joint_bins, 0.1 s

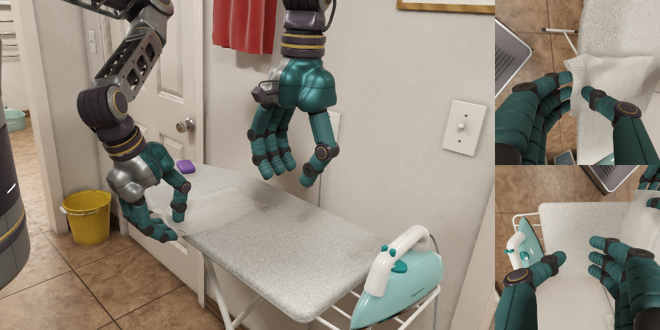R joints -12 70 23 80 -52 54 -72, 691 189 1100, 1 0 -100, -70 71 0, 50, tips 0 -40 232, 37 38 235, 0 38 234, -37 38 234. L joints 60 84 32 139 28 -90 141, 401 279 904, 29 30 -91, 64 64 41, 15, tips 0 23 232, 37 -20 235, 0 -20 235, -37 -21 235. Torso joints 379. Camera 611 -591 1427, -2 92 -38, 100 4 4

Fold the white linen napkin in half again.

128 128 128 128 128 128 128 63 128 128 128 128 128 128 128 128 128 128 128 128 128 128 128 128 128 128 128 9 128 126 128 128 129 128 128 130 128 128 129 128 128
